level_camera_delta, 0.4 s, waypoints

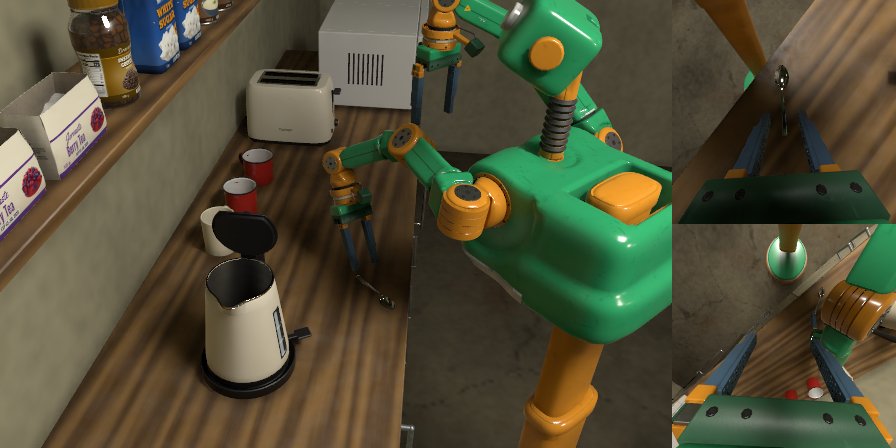R 195 518 1140, 0 100 0, -80 0 -60, 80. L 66 839 1065, 25 88 -40, -84 -1 -55, 40. Camera 903, 0 57 82, 100 0 0

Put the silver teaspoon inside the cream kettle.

R500500500500500500500 L500500500501500500496
